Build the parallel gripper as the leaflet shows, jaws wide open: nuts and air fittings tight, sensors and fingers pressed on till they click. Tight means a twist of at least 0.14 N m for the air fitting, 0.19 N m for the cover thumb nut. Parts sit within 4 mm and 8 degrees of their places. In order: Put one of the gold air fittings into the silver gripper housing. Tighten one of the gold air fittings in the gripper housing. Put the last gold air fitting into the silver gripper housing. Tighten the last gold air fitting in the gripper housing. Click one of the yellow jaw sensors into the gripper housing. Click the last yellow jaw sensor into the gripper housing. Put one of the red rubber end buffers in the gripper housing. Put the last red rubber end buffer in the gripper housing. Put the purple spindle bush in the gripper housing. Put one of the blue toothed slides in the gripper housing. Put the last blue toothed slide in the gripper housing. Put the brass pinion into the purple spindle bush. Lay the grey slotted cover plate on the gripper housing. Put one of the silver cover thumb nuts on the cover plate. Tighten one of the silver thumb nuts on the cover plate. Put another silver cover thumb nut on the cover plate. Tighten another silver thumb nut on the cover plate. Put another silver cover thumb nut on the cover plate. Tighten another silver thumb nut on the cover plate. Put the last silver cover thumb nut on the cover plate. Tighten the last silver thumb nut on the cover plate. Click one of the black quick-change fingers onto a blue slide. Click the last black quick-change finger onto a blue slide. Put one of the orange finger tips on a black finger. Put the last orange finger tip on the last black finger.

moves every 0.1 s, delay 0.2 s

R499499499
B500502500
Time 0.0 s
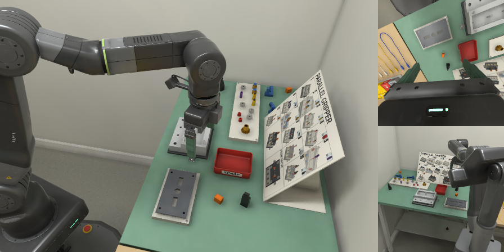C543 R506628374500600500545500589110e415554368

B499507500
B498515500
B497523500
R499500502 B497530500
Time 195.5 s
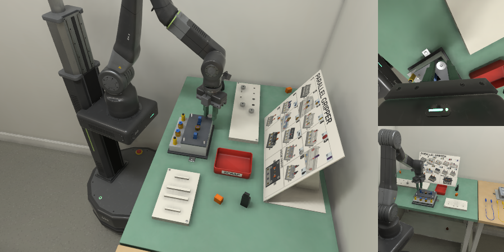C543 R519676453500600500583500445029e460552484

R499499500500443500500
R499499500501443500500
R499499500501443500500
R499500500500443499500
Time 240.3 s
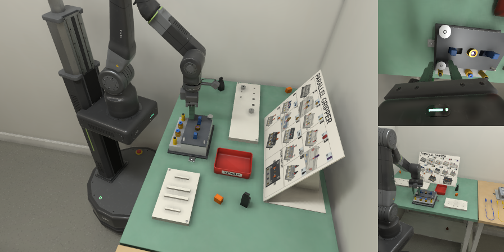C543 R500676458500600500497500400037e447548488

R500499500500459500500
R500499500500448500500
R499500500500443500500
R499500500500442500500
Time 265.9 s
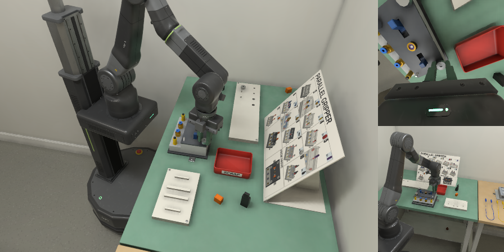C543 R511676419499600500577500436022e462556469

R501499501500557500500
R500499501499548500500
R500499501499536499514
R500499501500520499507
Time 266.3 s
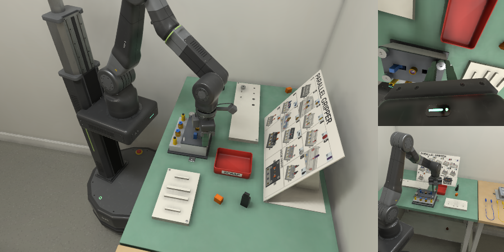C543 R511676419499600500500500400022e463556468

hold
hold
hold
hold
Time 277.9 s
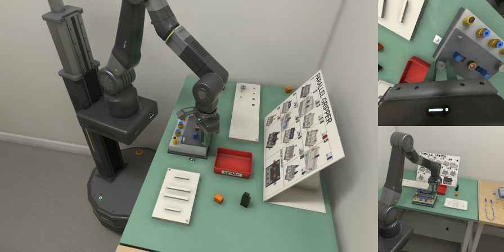C543 R512676419500600500469500595022e463556469

R499499502499558500500
R500499502499557500500
R500499502500557500500
R499499503500558500500
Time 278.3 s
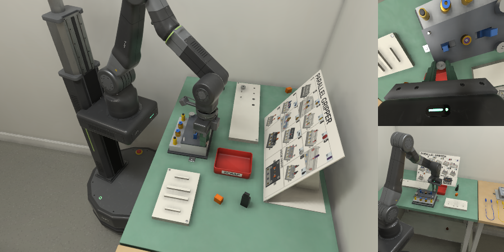C543 R512676419500600500553500585022e463556468

R499500503500558500500
R500500503500558500500
R500499503500558500500
R500500503500557500500
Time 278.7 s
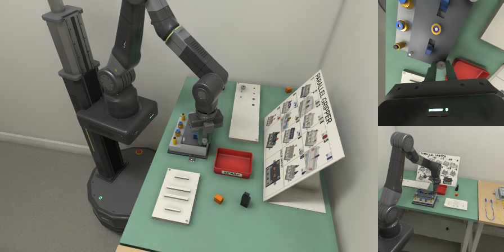C543 R511676419500600500599500515022e463556468

R500500503500557500500
R500500503500558500500
R501499503500558500500
R501499503499558500500
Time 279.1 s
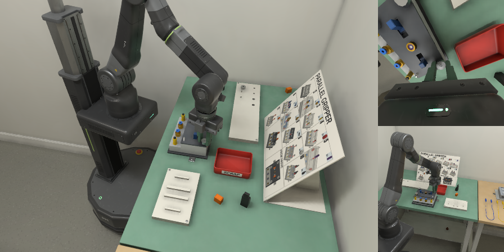C543 R511676419499600500576500435022e463556468

R501499503499556499500
R501499502500547499500
R501499502500535499515
R501499502500519499506
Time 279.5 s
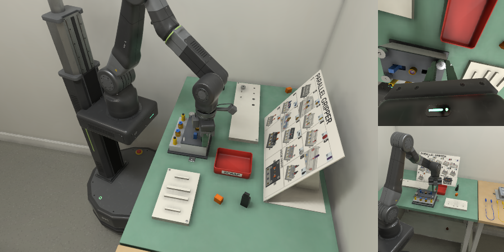C543 R511676419499600500500500400022e463556469

hold
R501499502500501500500
hold
hold
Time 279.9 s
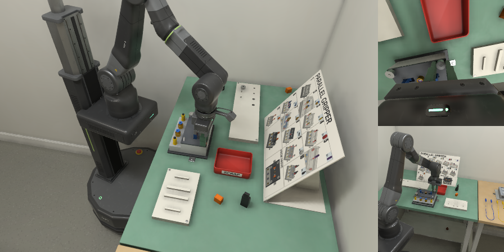C543 R511676419499600500467500405024e463556469

R500499500500497499500
R500500500500487499500
R499500500500473500500
R498500500500459500500
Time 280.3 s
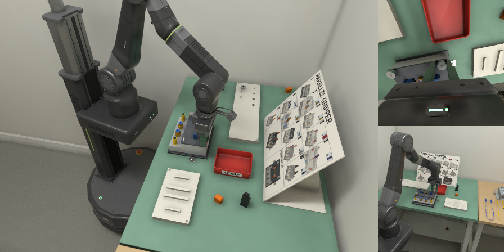C543 R512676420500600500469500405028e463556469

R499499500500448500500
R499499501500443500500
R499499501500442500500
R499499501500443500500
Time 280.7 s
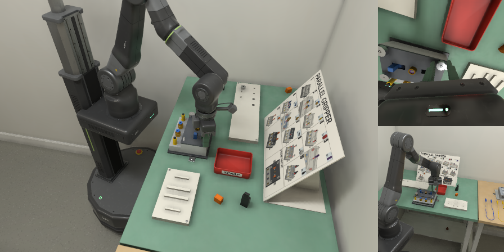C543 R512676419500600500525500403028e463556469

R499499501500443500500
R500499501500443500500
R500499500500443500500
R499499500500442500500
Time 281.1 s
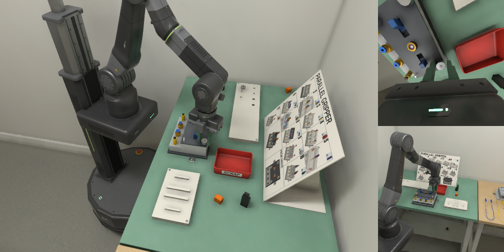C543 R512676419500600500590500457028e463556469

R499499501500442501500
R499499501500443501500
R499500501500443500500
R499500501500442500500
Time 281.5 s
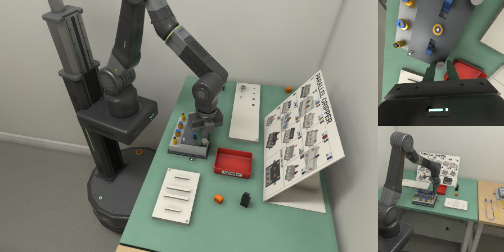C543 R512676419500600500591500541028e463556469

R499499501500442500500
R499499500500443500500
R499499500500443500500
R499499501500443500500
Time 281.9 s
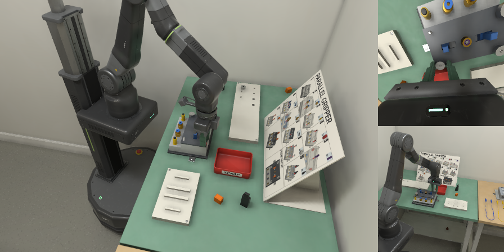C543 R512676420500600500528500596028e463556469

R499499501500443500500
R499499501500442500500
R499500501500442500500
R499500501500443500500
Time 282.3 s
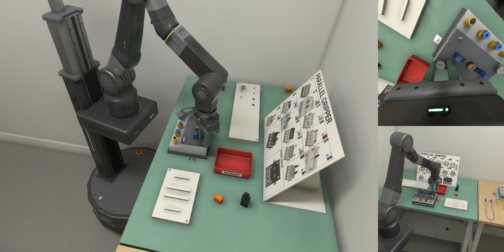C543 R512676420500600500446500584028e462556469

R500500500500445500500
R500499500500453500500
R499499501500465500471
R499499501500481500500
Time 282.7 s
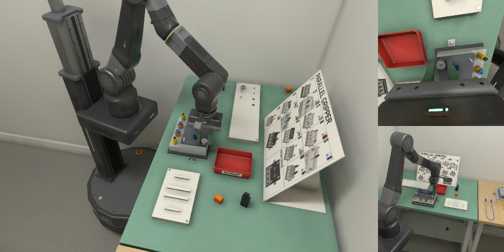C543 R512676420500600500401500514028e463556469

hold
hold
R500499500499500499500
hold
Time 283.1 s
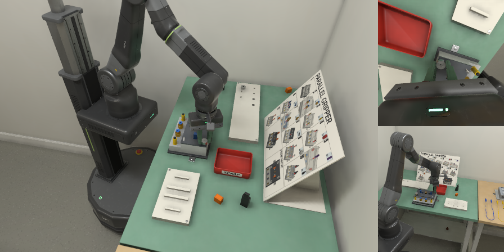C543 R511676420499600500402499481022e463556469

hold
R500500500500513500500
R500500500500528500500
R500500500500541500500
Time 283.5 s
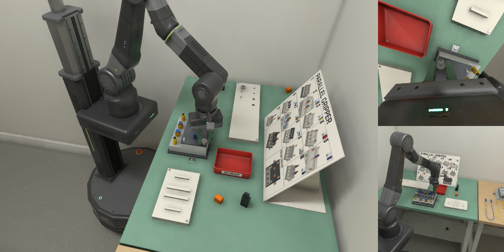C543 R511676420500600500402499481022e462556469

R500500500500551499500
R499500500500555499500
R499500500500555500500
R499499500500555500500
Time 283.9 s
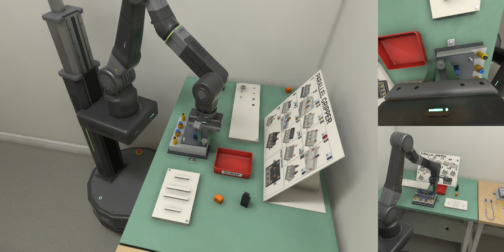C543 R512676420500600500407500537022e463556469

R499499501500556500500
R499499501500556500500
R499499501500555500500
R498500502500555500500
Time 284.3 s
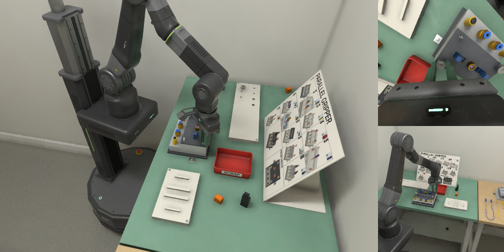C543 R512676419500600500465500594022e463556469

R498500502500556500500
R499500502500556500500
R499500502500556501500
R499500503500556500500
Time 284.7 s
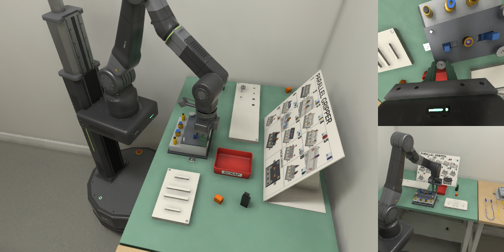C543 R512676419500600500546500589022e463556468

R499500503500555500500
R499500503500555500500
R500500504501556500500
R500500504501556500500
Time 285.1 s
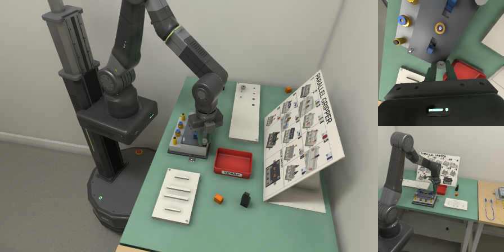C543 R512676419500600499597500525022e463556468

R500500504500555500500
R501500504500556499500
R501500503500554499500
R499499500500485500500
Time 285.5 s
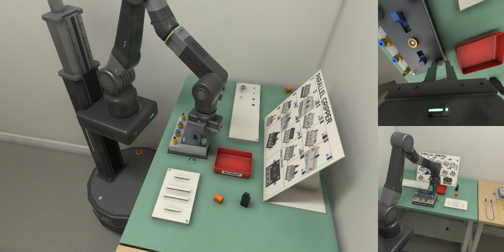C543 R511676419499600499584500446022e463556468

hold
hold
hold
hold
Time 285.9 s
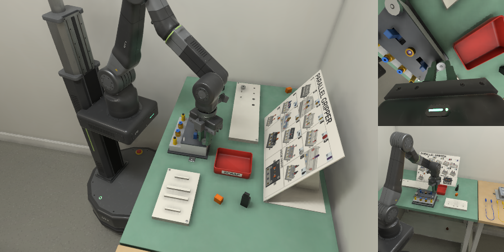C543 R512676419500600499577500437022e463556469

R498499499500512501500
R498499499500524501500
R498499499499525500500
R498499499499520500514
